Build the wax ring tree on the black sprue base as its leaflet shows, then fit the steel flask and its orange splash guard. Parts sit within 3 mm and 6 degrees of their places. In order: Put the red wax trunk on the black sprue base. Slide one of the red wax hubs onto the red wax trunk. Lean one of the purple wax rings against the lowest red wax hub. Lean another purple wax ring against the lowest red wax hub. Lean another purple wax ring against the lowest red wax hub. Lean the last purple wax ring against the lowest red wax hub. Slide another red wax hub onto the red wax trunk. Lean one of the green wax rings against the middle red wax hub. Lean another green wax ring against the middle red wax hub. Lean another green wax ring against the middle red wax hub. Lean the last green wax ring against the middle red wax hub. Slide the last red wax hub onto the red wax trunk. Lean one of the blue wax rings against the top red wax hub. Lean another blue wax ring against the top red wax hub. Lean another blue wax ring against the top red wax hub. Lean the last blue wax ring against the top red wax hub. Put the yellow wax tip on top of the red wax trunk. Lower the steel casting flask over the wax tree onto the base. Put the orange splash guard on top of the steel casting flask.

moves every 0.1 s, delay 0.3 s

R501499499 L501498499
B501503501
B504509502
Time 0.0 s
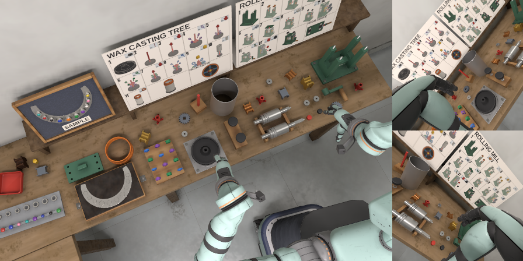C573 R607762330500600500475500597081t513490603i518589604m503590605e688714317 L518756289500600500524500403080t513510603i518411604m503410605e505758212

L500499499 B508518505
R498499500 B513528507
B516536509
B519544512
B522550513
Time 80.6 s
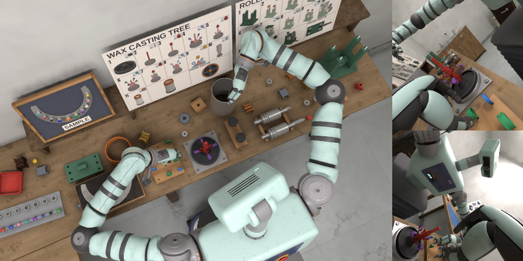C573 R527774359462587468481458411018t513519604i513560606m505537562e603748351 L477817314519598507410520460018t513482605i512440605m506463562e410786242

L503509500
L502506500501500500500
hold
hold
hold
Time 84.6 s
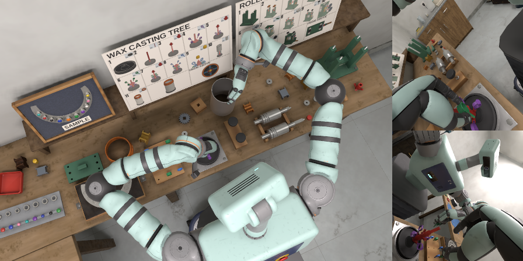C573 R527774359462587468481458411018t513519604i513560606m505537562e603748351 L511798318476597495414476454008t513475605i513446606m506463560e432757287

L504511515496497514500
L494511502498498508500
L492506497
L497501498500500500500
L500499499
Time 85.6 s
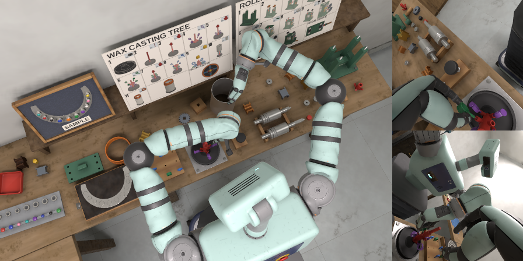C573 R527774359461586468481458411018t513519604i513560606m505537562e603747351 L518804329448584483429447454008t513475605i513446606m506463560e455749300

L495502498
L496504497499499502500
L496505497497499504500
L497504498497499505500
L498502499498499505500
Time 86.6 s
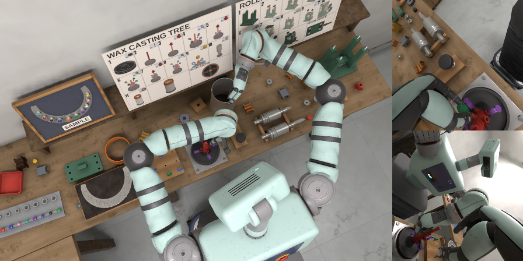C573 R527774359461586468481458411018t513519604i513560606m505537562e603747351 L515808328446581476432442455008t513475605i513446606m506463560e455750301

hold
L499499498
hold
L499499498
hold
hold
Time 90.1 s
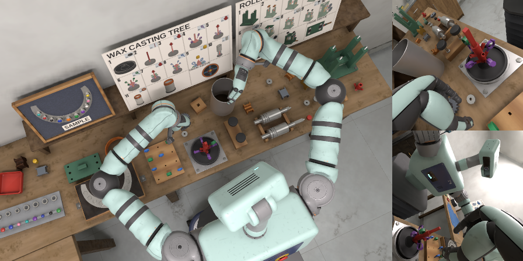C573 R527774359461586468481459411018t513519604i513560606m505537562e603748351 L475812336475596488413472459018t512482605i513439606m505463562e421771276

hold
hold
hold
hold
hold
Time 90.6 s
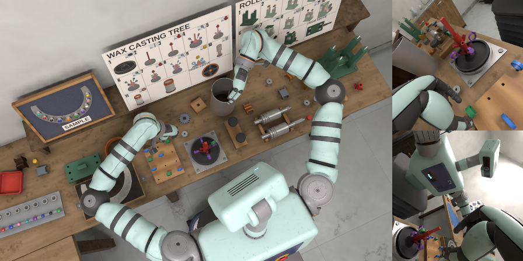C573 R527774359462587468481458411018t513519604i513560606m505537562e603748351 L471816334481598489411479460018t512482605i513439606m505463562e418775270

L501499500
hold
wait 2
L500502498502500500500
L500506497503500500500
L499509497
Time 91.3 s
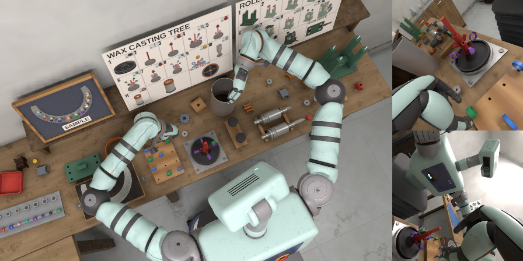C573 R527774359462587468481458411018t513519604i513560606m505537562e603748351 L471817334481598489411478460018t512482605i513439606m505463562e418775271

L498510498
L499508499
L499506499
hold
hold
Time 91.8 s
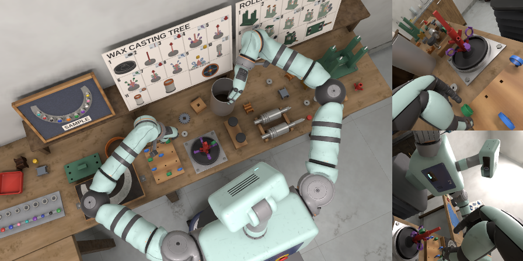C573 R527774359462587468481458411018t513519604i513560606m505537562e603748351 L470822333481598491411479460018t512482605i513439606m505463562e418778269

hold
Lt500494500i500506500
hold
Lt500494500i500507500
Lt500495500i500507500
Lt500495500i500507500
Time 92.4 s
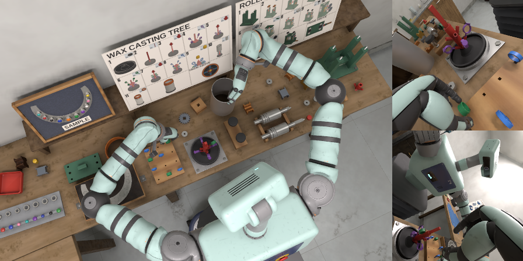C573 R527774359462587468481458411018t513519604i513560606m505537562e603748351 L470823333481598491411479460014t513479605i513442606m505463562e418779269

Lt501497499i501504499m500500499
L501493498501500499500m500500498
L501483498502501497500
L505471493506503491500t500497499m500500498
L513462484511505482500
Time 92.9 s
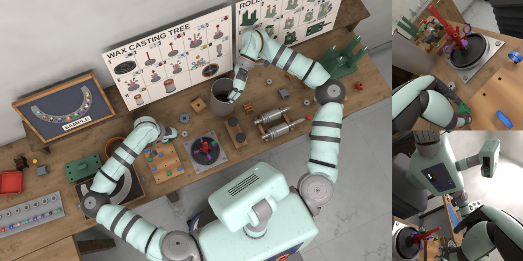C573 R527774359462587468481458411018t513519604i513560606m505537562e603748351 L470822333482598492411480460009t513476605i513447606m505463562e417778268

L522460475514507475500
L531465470515508473500
L535476472514508473500
L535489478513508473500
L529500488510506477500
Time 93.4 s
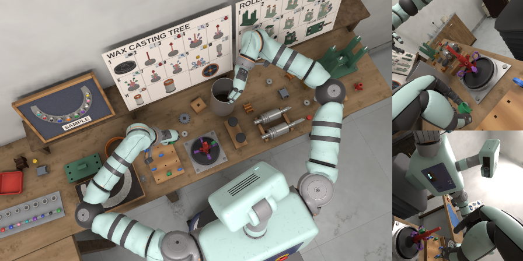C573 R527774359462586468481458411018t513519604i513560606m505537562e603748351 L478805326510599510407513467009t513477605i513447606m505463560e412780255

L520508497506504485500
L512509501503502493500
L506504500
L502500499500500499500
hold
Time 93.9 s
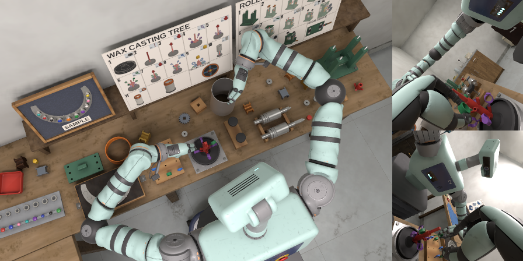C573 R527774359462587468481458411018t513519604i513560606m505537562e603748351 L494803320547585525416552483009t513477605i513447606m505463560e415798249

hold
L502500500502500498500
L503501501503500496500
L504502501502500497500
L504503500501501499500
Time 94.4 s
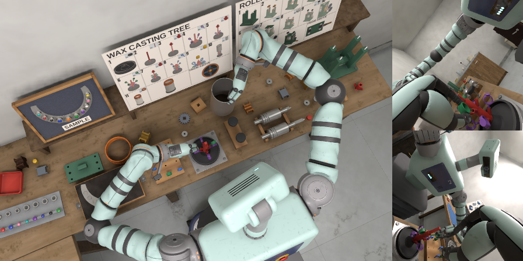C573 R527774359462587468481459411018t513519604i513560606m505537562e603748351 L495804320549584525417553483009t513477605i513447606m505463560e415800249

L504504500501501498500
L504505500502500495500
L503504500502500494500
L501502500502500495500
hold
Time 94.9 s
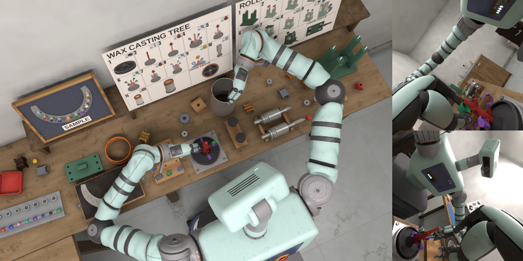C573 R527774359462587468481459411018t513519604i513560606m505537562e603748351 L497806321554580527420559486009t513477605i513447606m505463560e418806248

L501500499
hold
hold
L502500500
L503501500
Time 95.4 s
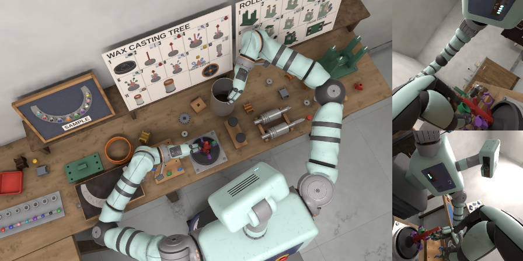C573 R527774359462587468481459411018t513519604i513560606m505537562e603748351 L498807321558576529424564487009t513476605i513447606m505463560e419809247

hold
hold
hold
hold
hold
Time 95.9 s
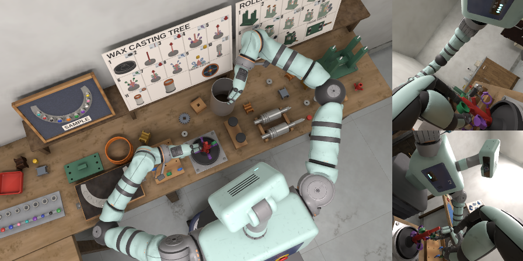C573 R527774359462587468481458411018t513519604i513560606m505537562e603748351 L498808321558576529424563487009t513476605i513447606m505463560e420809248

hold
hold
hold
hold
hold
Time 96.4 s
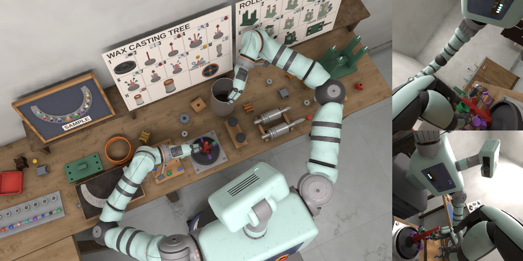C573 R527774359462587468481458411018t513519604i513560606m505537562e603748351 L498808321558576529424564487009t513476605i513447606m505463560e420809247

hold
hold
hold
hold
hold
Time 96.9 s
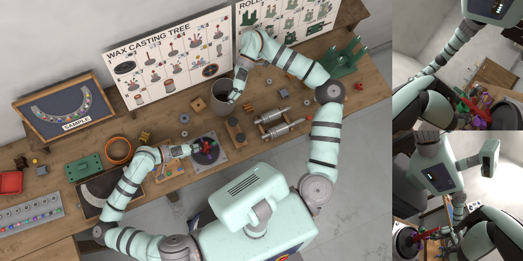C573 R527774359462587468481458411018t513519604i513560606m505537562e603748351 L498808321558576529424564487009t513476605i513447606m505463560e420809247

hold
L500499499501500499500
L500499499502499499500
L501499498503499499500
L501499498503499499500
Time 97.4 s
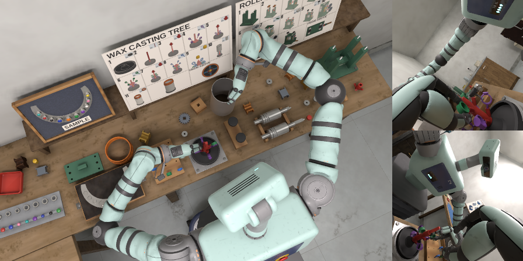C573 R527774359462587468481458411018t513519604i513560606m505537562e603748351 L498808321558576529424564487009t513476605i513447606m505463560e420810247

hold
hold
Li500502499m500500499
Lt500499500i500501500m500500499
Lt500501500i500499500m500500501
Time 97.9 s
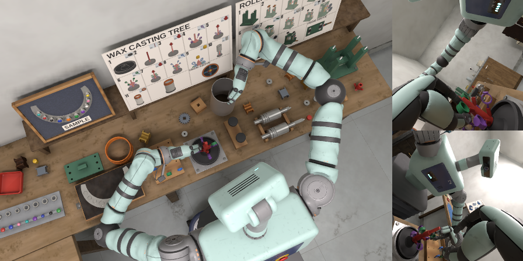C573 R527774359462587468481459411018t513519604i513560606m505537562e603748351 L498808321559574533425565489009t513476605i513447606m505463560e420811246

Lt500502500i500499500m500500501
Lt500502500i500498500
Lt500503500i500497500
Lt500505500i500493500
Lt500503500i500495500m500500501
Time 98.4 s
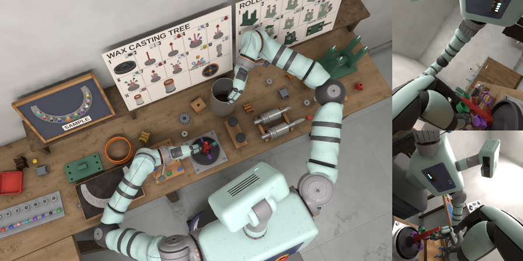C573 R527774359462587468481458411018t513519604i513560606m505537562e603748351 L498808321559574533425565489011t513478605i513446606m505463560e420811246

hold
Lm500500501
L499497498m500500501
L494490495499500501500
L486484490498499503500
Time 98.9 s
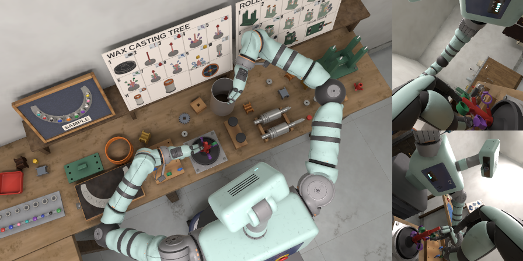C573 R527774359462587468481458411018t513519604i513560606m505537562e603748351 L498808321559574533425565489018t512482605i513440606m505463561e420811246

L474484482493497510500m500500501
L464489474488495515500
L459500469487495517500
L459511467486495517500
L467519473486495515500
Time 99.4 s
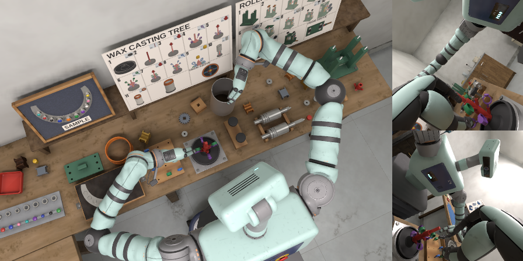C573 R527774359462586468481458411018t513519604i513560606m505537562e603748351 L487803314547584527418553479018t512482605i513439606m505463562e412797238

L477523480488496514500
L488523489490497511500
L497519495492498508500
L500510498
hold
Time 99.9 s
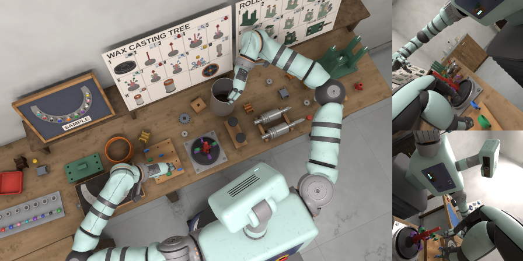C573 R527774359462587468481459411018t513519604i513560606m505537562e603748351 L470813301522597510410524463018t512482605i513439606m505463562e408781225

L501499499500500501500
L501498499
hold
L501499499
L501503499501499499500
